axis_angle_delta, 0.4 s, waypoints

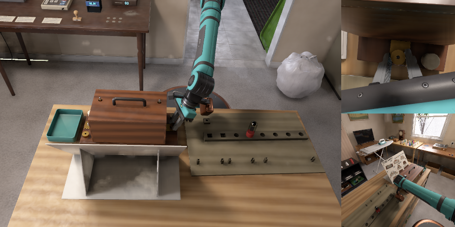R 533 -218 44, 10 -43 -90, -98 -22 0, 27. Camera 1329 -367 954, -68 11 -72, 11 99 5

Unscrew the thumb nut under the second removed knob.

position: -0.1 -0.1 0.0; rotation: -0.03 0.00 1.00 20.8; gripper: 4.1
